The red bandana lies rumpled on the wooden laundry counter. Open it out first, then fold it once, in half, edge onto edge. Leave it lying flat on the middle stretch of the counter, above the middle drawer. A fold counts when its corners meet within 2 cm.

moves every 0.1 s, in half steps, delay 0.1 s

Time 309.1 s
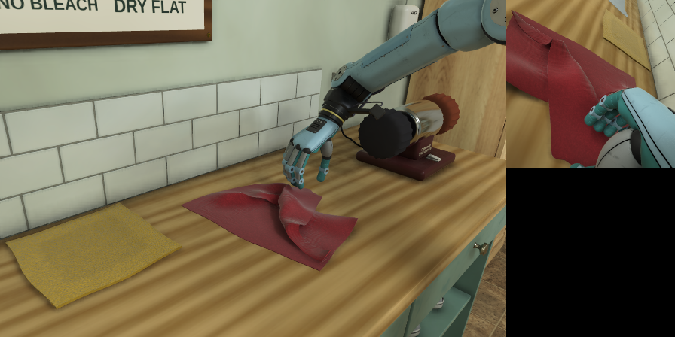C524 R535594452498600499417498444050t515514624i521579625m504579625r487580621l472581609e597500396

hold
hold
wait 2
R501502498
R504506498
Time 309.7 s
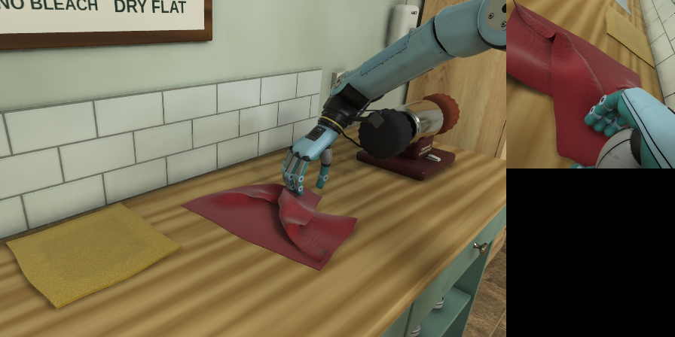C524 R535596452498600499417498444050t515514624i521579625m504579625r487580621l472581609e597501396

R504510498
R504510498
hold
hold
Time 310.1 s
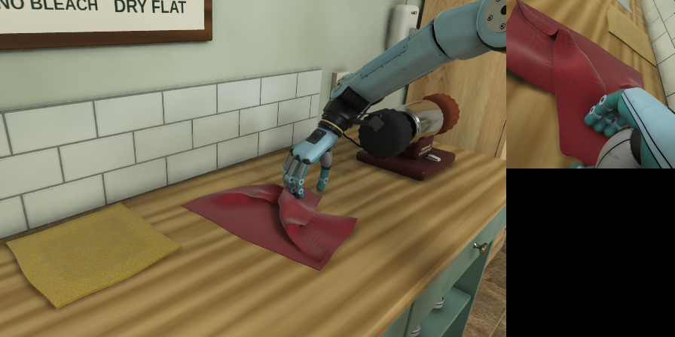C524 R536599452498600499417498444050t515514624i521579625m504579625r487580621l472581609e597502397

R501498498
hold
hold
R501498498
R501502498
R501504498
R501504498
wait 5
Rt499500501m500500501
R502504497500500500500
hold
R502504497
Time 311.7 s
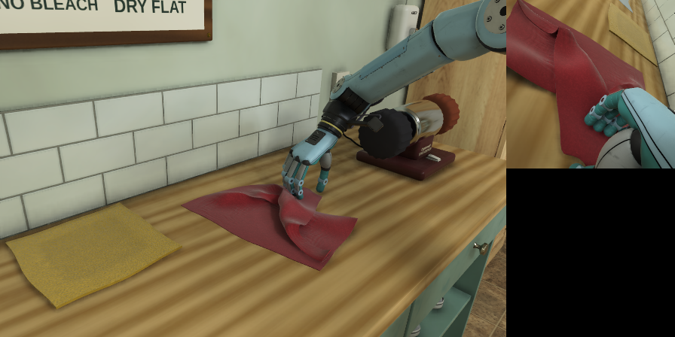C524 R535599452499600500417499444050t515514625i521579625m504579626r487580621l472581609e597502397

R501502498
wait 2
Rt499502500i500499501m500498500r500498500l500498500
R501502496t500505500i500495501m500495500r500495500l500494500
R498502496i500495500m500494499
R495502494i500494500m500494500r500495500l500494500
